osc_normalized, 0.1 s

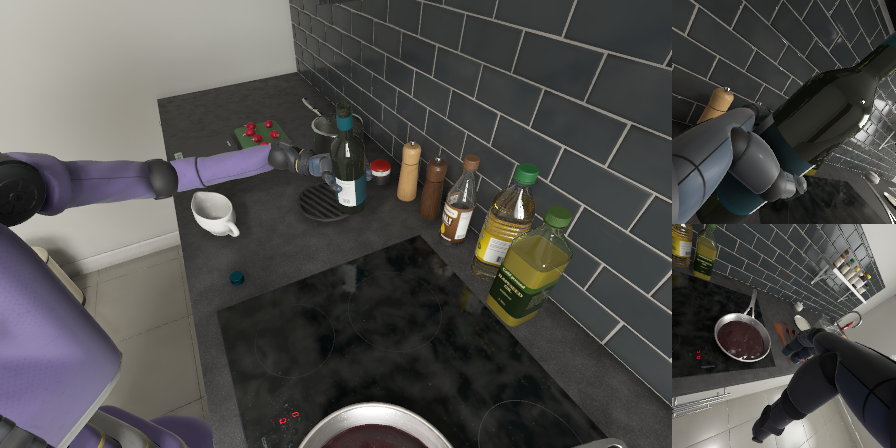R 413 31 359, 0 0 -100, 100 0 0, 83, tips 17 -11 104, 26 92 107, 7 92 107. L 478 653 176, 75 -63 -22, -66 -73 -15, 60, tips 17 -8 105, 26 -83 106, 7 -83 106. Camera 689 54 629, -29 68 -68, 94 35 -4

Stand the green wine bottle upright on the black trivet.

[0.000, 0.000, 0.000, 0.000, 0.000, 0.000, -1.00, 0.000, 0.000, 0.000, 0.000, 0.000, 0.000, 0.000, 0.000, 0.000, -0.101, 0.104, -0.007, -0.077, -0.025, 0.054, -0.09, 0.000, 0.000, 0.000, 0.000, 0.000, 0.000, 0.000, 0.000, 0.000]
